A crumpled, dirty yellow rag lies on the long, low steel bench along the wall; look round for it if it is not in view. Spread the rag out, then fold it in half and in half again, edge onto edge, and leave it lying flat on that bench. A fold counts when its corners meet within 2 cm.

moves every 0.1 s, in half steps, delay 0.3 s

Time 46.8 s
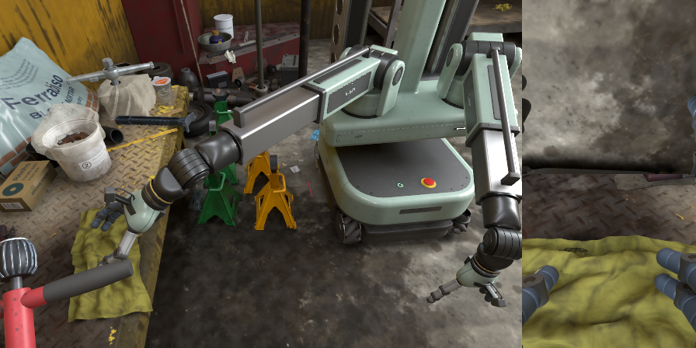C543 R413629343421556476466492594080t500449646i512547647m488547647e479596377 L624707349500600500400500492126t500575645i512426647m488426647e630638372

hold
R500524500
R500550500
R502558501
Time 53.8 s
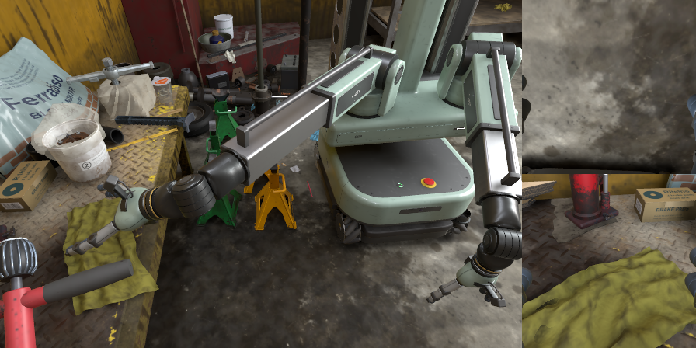C543 R409618351407535512510493599126t500427646i512573647m488572646e482598362 L624707349500600500400500492126t500575645i512426647m488426647e630638372

R539462520500452472500t500512500i500489500m500488500
R555442532500430461500i500489500m500488500
R563436535500418456500t500509499i500490499m500489499
R561436531500420461500t500506500i500490500m500488500
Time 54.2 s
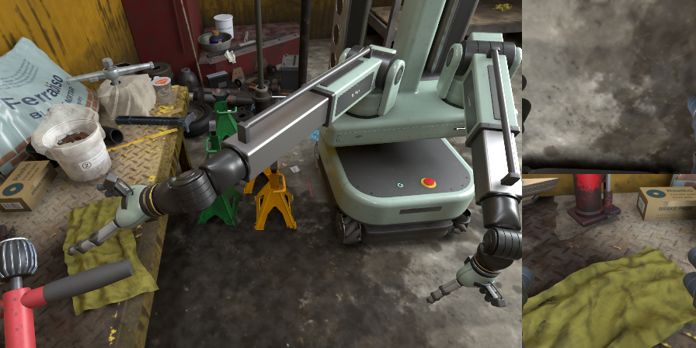C543 R410617351408539507504492600122t500430646i512570647m488569647e482596364 L624707349500600500400500492126t500575645i512426647m488426647e630638372

R551442523499430467500t500505500i500489500m500488500
R534458513499452478500t500506500i500489500m500488500
R518476506t500507500i500489500m500495500
Rt500508499i500496499m500495500
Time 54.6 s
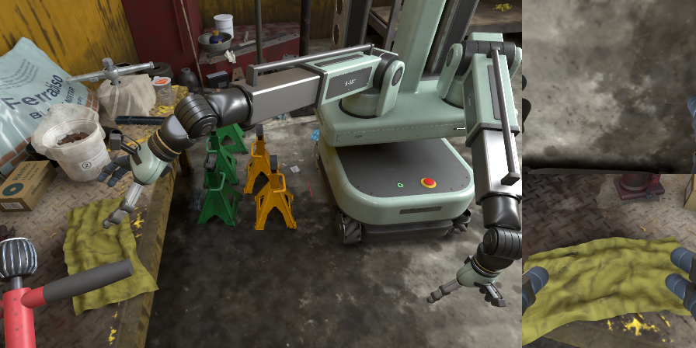C543 R420609356425559470460496592096t500441646i512556647m488553646e485579388 L624707349500600500400500492126t500575645i512426647m488426647e630638372

Rt500508500i500496500
Rt500499500i500499500m500498500
Rt500504501i500492500m500493500
Rt500503500i500498500m500499500
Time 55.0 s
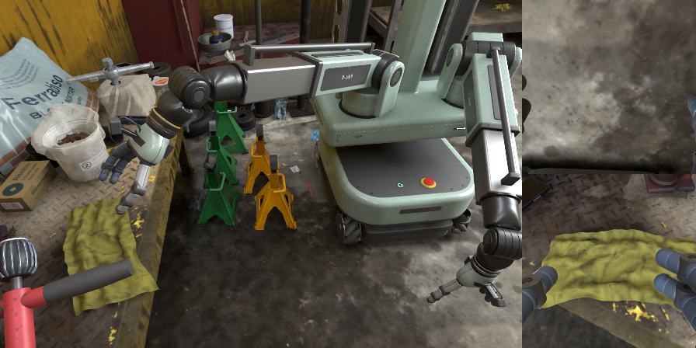C543 R424605357435564459446499584079t500450645i512545647m488545646e482572397 L624707349500600500400500492126t500575645i512426647m488426647e630638372

Rt500505500
R496504502499504502500t500494499i500511500m500511500
R477526507500524507500t500486500i500518500m500518500
R456552516503546515500
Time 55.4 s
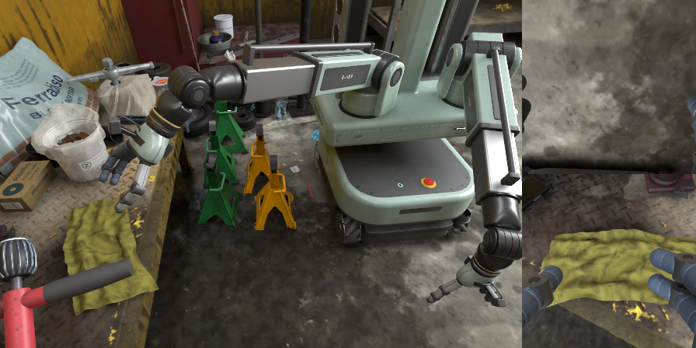C543 R424605357435564459446500584071t500453646i512541647m488541646e482572397 L624707349500600500400500492126t500575645i512426647m488426647e630638372

R434576522503568523500m500509500
R425588526504578528500
R423586525503578530500i500501500
R430578521503572527500
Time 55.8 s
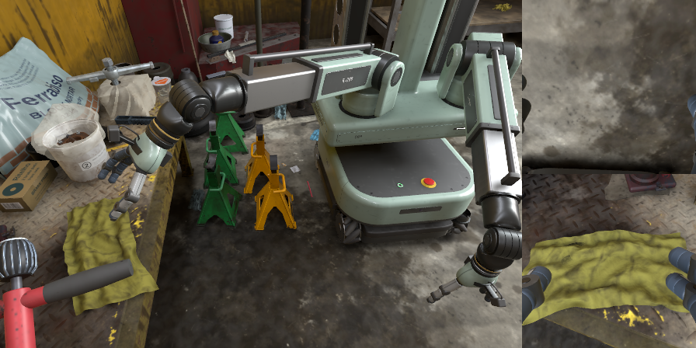C543 R419611359427561470460497592099t500442646i512557647m488557647e482576394 L624707349500600500400500492126t500575645i512426647m488426647e630638372

R441564519502560524500
R452550514502548520500
R471528511502530513500
R485512505500516507500
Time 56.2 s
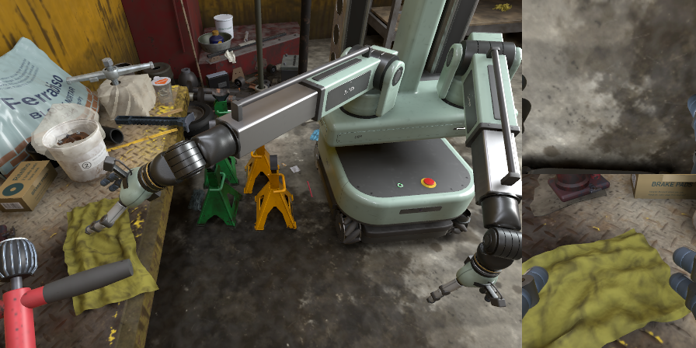C543 R406625364414550507503492600102t500440646i512559647m488559647e478594379 L624707349500600500400500492126t500575645i512426647m488426647e630638372

hold
hold
hold
R502502501
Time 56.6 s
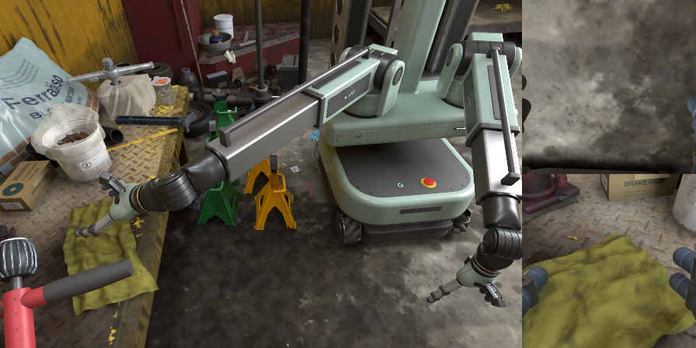C543 R401630366413543522521492598102t500440646i512559647m488559647e472603370 L624707349500600500400500492126t500575645i512426647m488426647e630638372

R502522501
R500542500
R500550500
R500542500
R500526500
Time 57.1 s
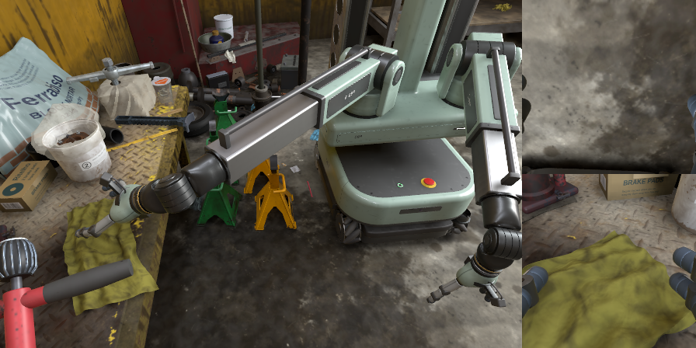C543 R401631366413543522521492597102t500440646i512559647m488559647e472604370 L624707349500600500400500492126t500575645i512426647m488426647e630638372

hold
hold
R502500501
hold
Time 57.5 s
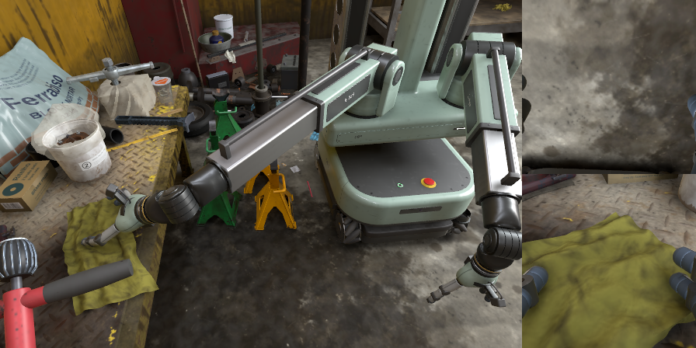C543 R401639366413543522521492597102t500440646i512559647m488559647e472611370 L624707349500600500400500492126t500575645i512426647m488426647e630638372

hold
Rt500487499i500512500m500513500
R501500503t500485499m500516499
Rt500486498m500515498
R502500504t500491498m500507499
R502500504498502499500t500497499m500499500
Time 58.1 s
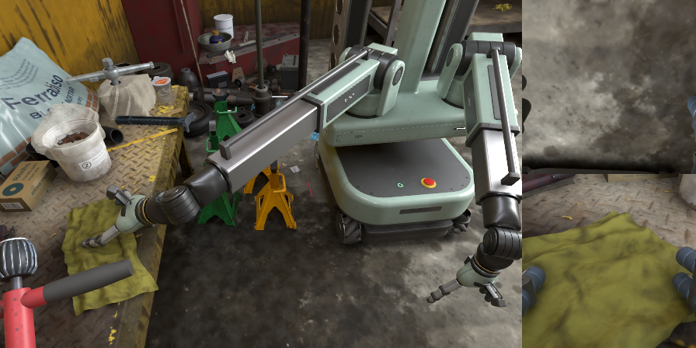C543 R401639366413543522521493597114t500434646i512566647m488566647e472611370 L624707349500600500400500492126t500575645i512426647m488426647e630638372

Rm500496501
R501500503t500501500
R501498503t500502501m500497501
R501498503t500503501m500497501
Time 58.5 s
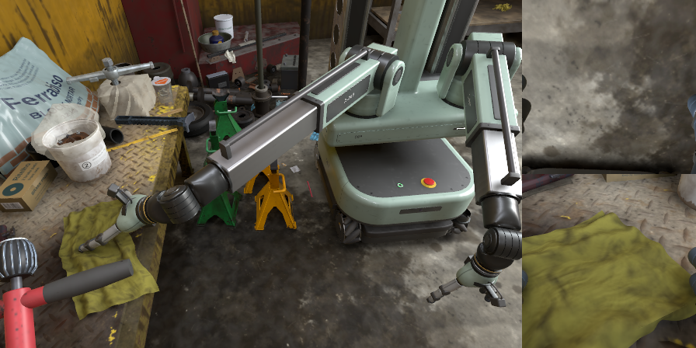C543 R401639366413543522521494597126t500423644i512571647m488574646e472611371 L624707349500600500400500492126t500575645i512426647m488426647e630638372

R501496503t500503501
R501484503t500503501m500497501
R501468503t500503501
R500438500t500502501
R500420500m500501500
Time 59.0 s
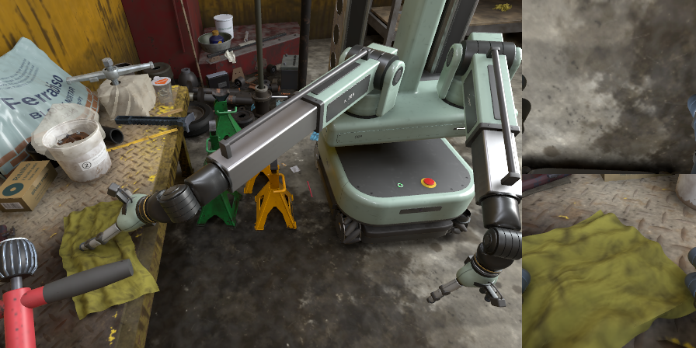C543 R401639367413544522522493597126t500426645i512571647m488572647e472611371 L624707349500600500400500492126t500575645i512426647m488426647e630638372

R501434498
R502460501
hold
hold
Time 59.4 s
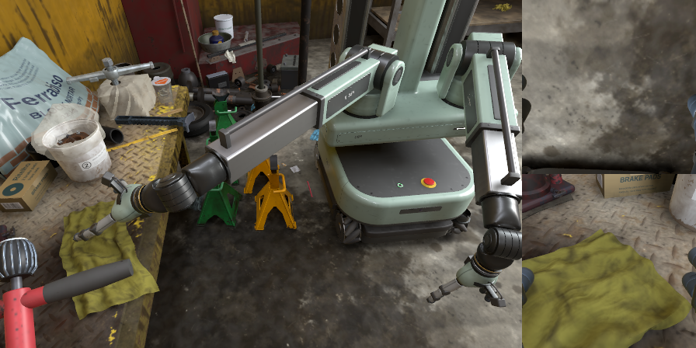C543 R401630367413544522522494597126t500428646i512571647m488571647e472604371 L624707349500600500400500492126t500575645i512426647m488426647e630638372

R500496500
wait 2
R525488473519484504500t500506500i500494500m500495500
R548478449536468505500t500512500i500488500m500489500
R567474433550458506500i500489500m500489500
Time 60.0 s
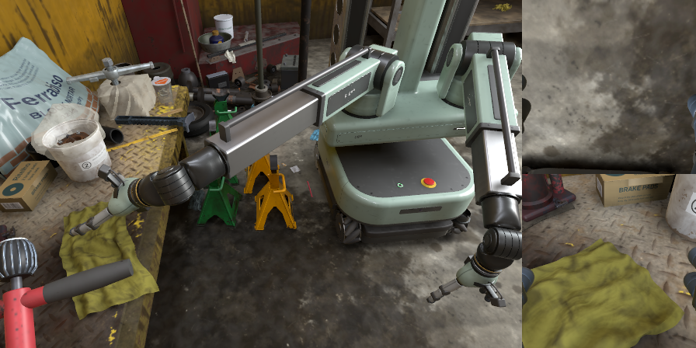C543 R401627367413544522522493597126t500428646i512571647m488571647e472600371 L624707349500600500400500492126t500575645i512426647m488426647e630638372

R570476432553458505500t500508499i500489499m500490499
R569482434552458507500t500505500i500489500m500490500
R568486435550458506500t500505500i500489500m500489500
R570490436550456506500t500506500i500488500m500489500
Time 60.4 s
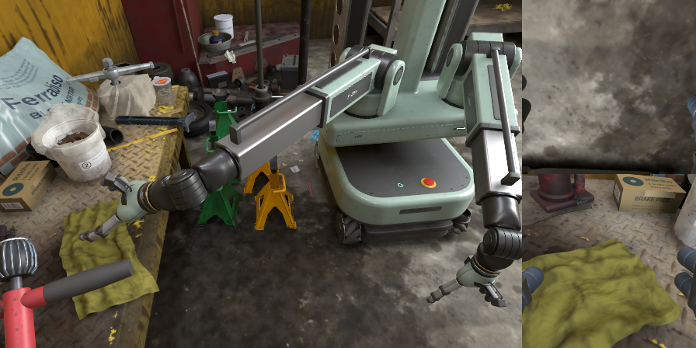C543 R407624361409539517509478597106t500438646i512561647m488562647e479601369 L624707349500600500400500492126t500575645i512426647m488426647e630638372

R570492439551456504500t500507500i500488500m500489500
R575496439554454506500t500508500i500488500m500489500
R580500438559452507500t500508500i500488500m500489500
R586506439560448508500t500509500i500489500m500488500
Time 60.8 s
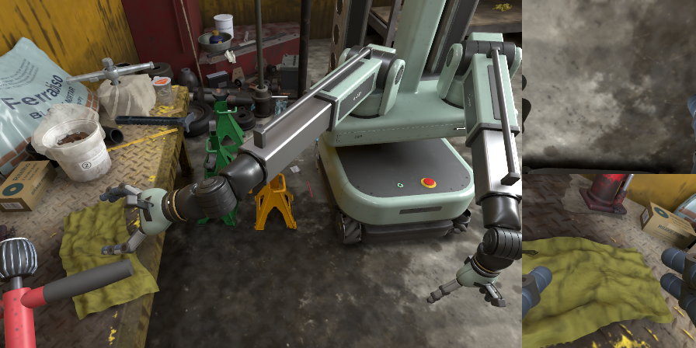C543 R418622349406532504487450586087t500444646i512548647m488550647e492602366 L624707349500600500400500492126t500575645i512426647m488426647e630638372

R591510440563446507500t500509500i500495500m500490500
R582516446565446508500t500509500i500496500m500495500
R569522453563446507500t500511500m500496500
R544536468559452507500t500502499i500496499m500496499
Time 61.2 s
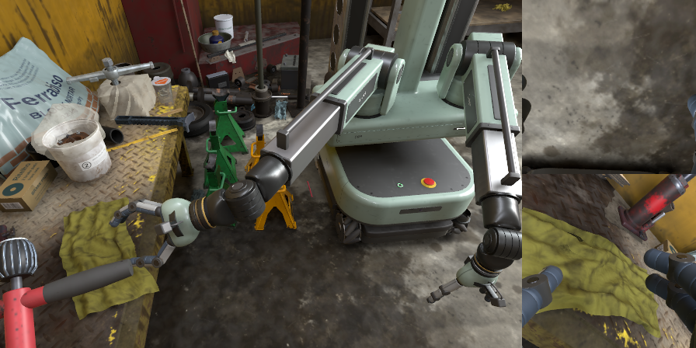C543 R431622338405530489469425559065t500454646i512534647m488537647e503603366 L624707349500600500400500492126t500575645i512426647m488426647e630638372

R521552480550456506500t500510498i500490498m500490498
R503574490544462505500t500503499i500498499m500498499
R491588495539466504500t500512498i500493499m500493499
R482578494529476503500t500501501i500504501m500505501
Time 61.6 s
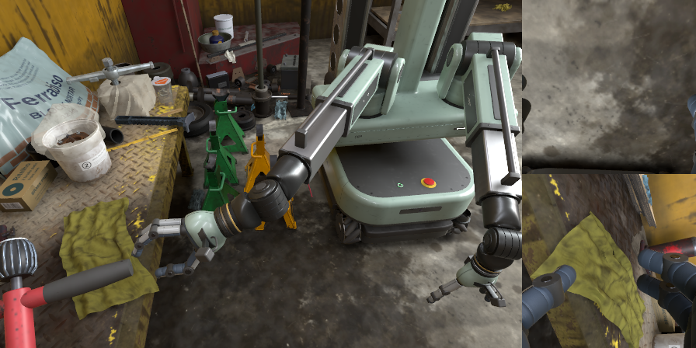C543 R443626330410534472461410517049t500465646i512531647m488530647e511605368 L624707349500600500400500492126t500575645i512426647m488426647e630638372

R472558493518484501500i500504501
R464534490
R459520490
R469508493t500499500m500501500
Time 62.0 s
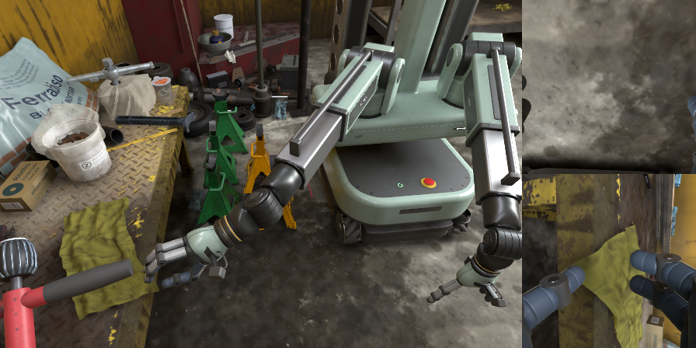C543 R443640328416539463463408488035t500472644i512525645m488525646e508613371 L624707349500600500400500492126t500575645i512426647m488426647e630638372

hold
R496498500
hold
hold
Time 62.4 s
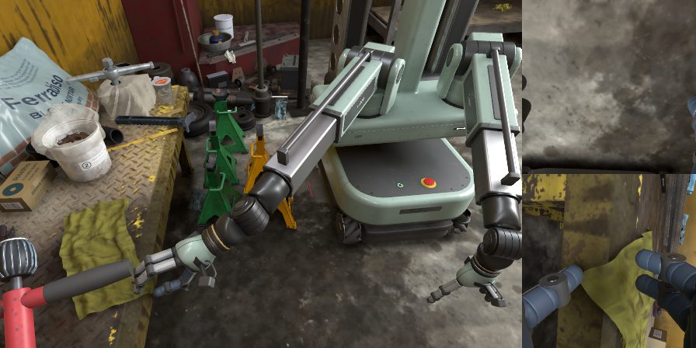C543 R437645326417540462463409483043t500470645i512529646m488530647e502617370 L624707349500600500400500492126t500575645i512426647m488426647e630638372

hold
R507502504
R513506510
R518510513
R518510513
R514506508
